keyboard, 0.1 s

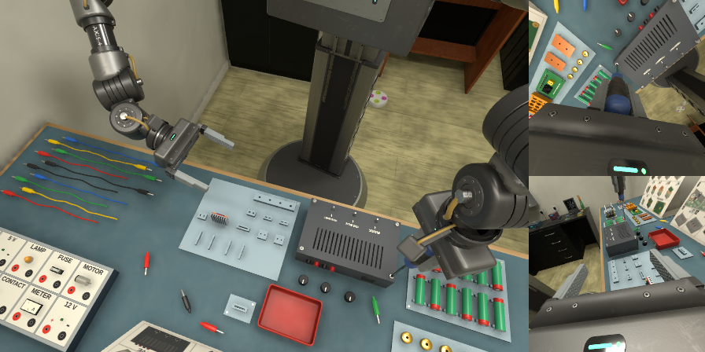R -114 554 372, 88 26 -39, -40 0 -92, 110. L 253 501 154, 0 100 0, -18 0 98, 29. Base. Camera 719, -1 85 53, 100 2 0

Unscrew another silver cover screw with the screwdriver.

L> q11 x29
